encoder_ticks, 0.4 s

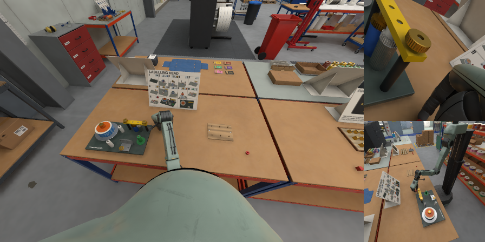R joints -19 16 101 12 -81 -18, 609 250 21, 1 0 -100, 77 64 1, 8, tips 20 35 149, 21 73 151, 8 52 89, -13 49 80. Torso joints 656. Base. Head 7 52. Camera 104 9 769, 61 8 -79, 12 -99 0
1827,2232,3192,2185,1124,1840,8,20,35,149,21,73,151,8,52,89,-13,49,80,656,0,0,2048,2129,2639

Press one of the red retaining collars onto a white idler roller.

1827,2231,3190,2185,1126,1839,0,21,49,145,23,60,146,8,52,84,-13,49,74,656,0,0,2048,2129,2639
